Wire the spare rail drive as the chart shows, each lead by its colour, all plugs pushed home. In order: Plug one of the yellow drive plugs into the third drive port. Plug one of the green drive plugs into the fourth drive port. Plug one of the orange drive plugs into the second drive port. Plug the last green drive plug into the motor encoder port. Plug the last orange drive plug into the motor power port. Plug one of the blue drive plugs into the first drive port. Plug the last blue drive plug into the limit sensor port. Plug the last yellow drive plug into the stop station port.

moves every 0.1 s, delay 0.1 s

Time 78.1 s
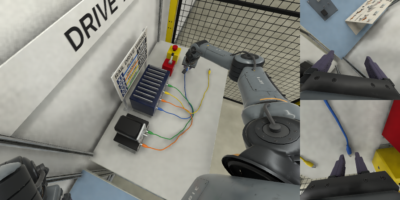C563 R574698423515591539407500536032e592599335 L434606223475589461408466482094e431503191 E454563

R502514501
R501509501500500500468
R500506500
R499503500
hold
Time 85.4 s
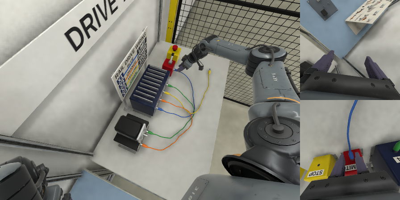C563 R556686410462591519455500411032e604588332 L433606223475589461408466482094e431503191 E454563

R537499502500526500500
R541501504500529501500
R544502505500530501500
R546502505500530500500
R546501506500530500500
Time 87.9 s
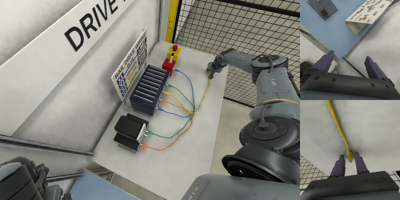C563 R619703416513591540405500531032e608595328 L433606223475589461408466482094e431503191 E454563

hold
hold
hold
hold
hold
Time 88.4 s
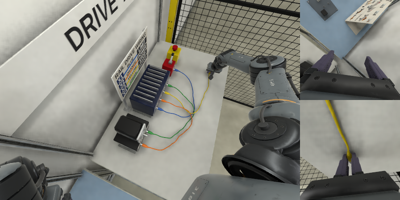C563 R619704416513591540405500531014e607596328 L433606223475589461408466482094e431503191 E454563

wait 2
R498494501499495497500
R495487503499490494500
R491479506499484490500
R485475507498478486500
R478475510499475484500
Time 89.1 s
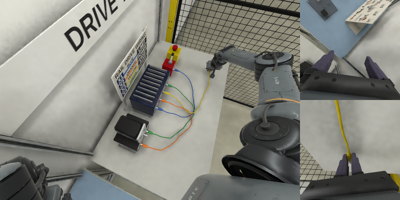C563 R616697418516590541401513512014e609592328 L433606223475589461408466482094e431503191 E454563

R472478513500474484500e498488503
R469480515502474484500
R468482517504474485500
R467488518506474485500
R464492519507473486500
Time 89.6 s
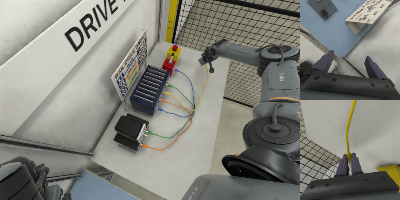C563 R600685426519582553416542465014e609586330 L433606223475589461408466482094e431503191 E454563

R461496518509473487500
R463500518511474488500
R464506517512474489500
R466512516512474490500
R469516514512476492500
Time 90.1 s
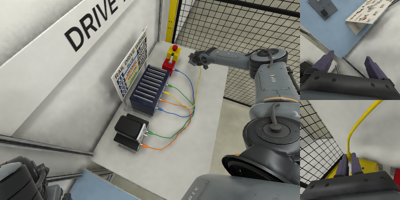C563 R580686437505567574454568442014e605591331 L433606223475589461408466482094e431503191 E454563

R474517511511480494500
R481512508507487496500e483515503
R488506505503494499500
R494501503501498500500
hold
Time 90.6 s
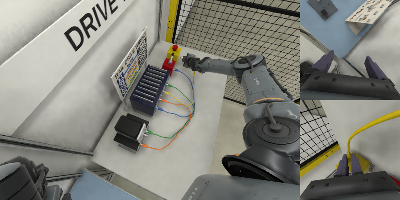C563 R568691441490557582476578443014e596599333 L433606223475589461408466482094e431503191 E454563

R500500500
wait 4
R501501500
hold
hold
hold
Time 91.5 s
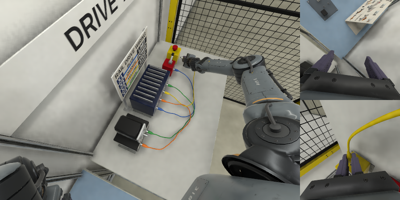C563 R569692441490557582476578443014e596600333 L433606223475589461408466482094e431503191 E454563

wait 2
R499500501
R497500502501500500500
R495499502
R494500502
R495500503
R495500502
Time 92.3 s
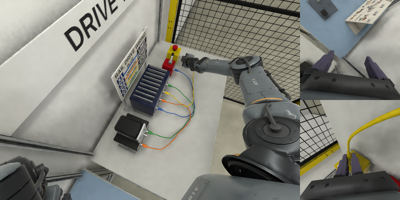C563 R566692442490556582476579443014e594601333 L433606223475589461408466482094e431503191 E454563

R495500502
R494500502
R493501502
R492501503
R492501503
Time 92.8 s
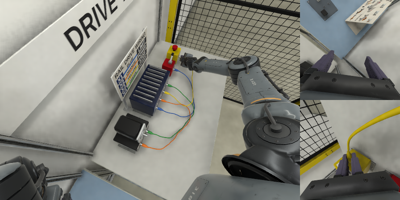C563 R564692443490556582476579444014e592601334 L434606223475589461408466482094e431503191 E454563

R491501504
R489501505
R487501505
R487500505
R498500501
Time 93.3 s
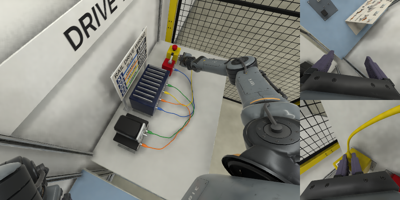C563 R563692444491556582476579444014e590602334 L434606223476589461407466482094e431502191 E454563

hold
hold
hold
hold
hold
R500500499
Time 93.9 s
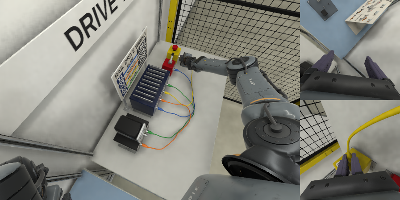C563 R563692444490556582476579443014e591602334 L434606223475589461408466482094e431503191 E454563

R502500498
R503500498
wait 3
R502500499500500500518
R501500499
hold
R501500499
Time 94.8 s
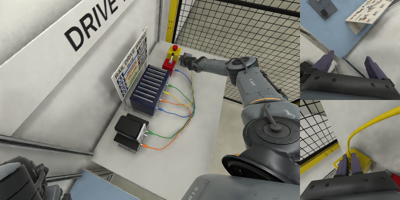C563 R563692444490556582475579444014e592602334 L433606223475589461408466482094e431503191 E454563

R500500500
R500499500
R503496499
R508491496
R515483491498500501500
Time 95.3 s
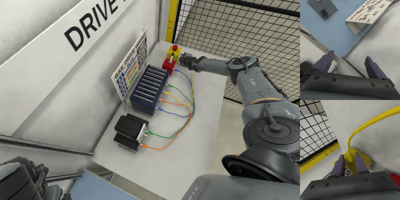C563 R564691444490556582475579443032e593601334 L433606223475589461408466482094e431503191 E454563

R521476484496500502500
R526472472491500504500
R527472461486500506500
R526472457484499507500
R523474457483499507500
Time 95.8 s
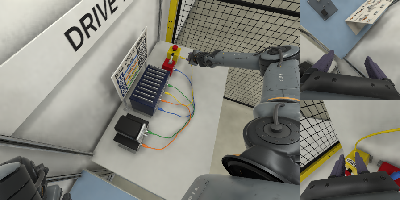C563 R575678431487565575471569434032e613583328 L433606223475589461408466482094e431503191 E454563

R518480466487500506500
R512487477491500504500
R505494489
hold
hold
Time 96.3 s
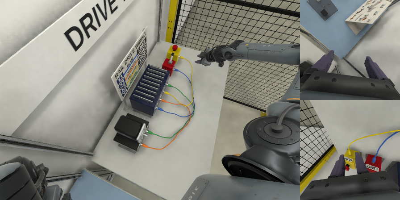C563 R584668415480577560466552422032e624569319 L434606223475589461408466482094e431503191 E454563

hold
hold
R500500499
hold
hold
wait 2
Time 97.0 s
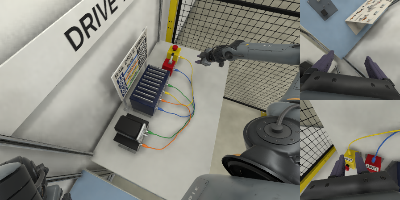C563 R584668415480577560466552422032e624569319 L433606223475589461408466482094e431503191 E454563

hold
hold
hold
hold
hold
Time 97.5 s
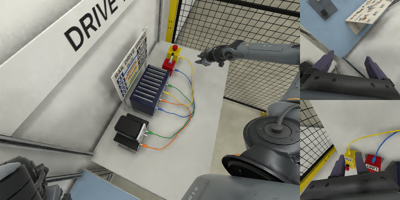C563 R584668415480577560466552422032e624569319 L433606223475589461408466482094e431503191 E454563

done
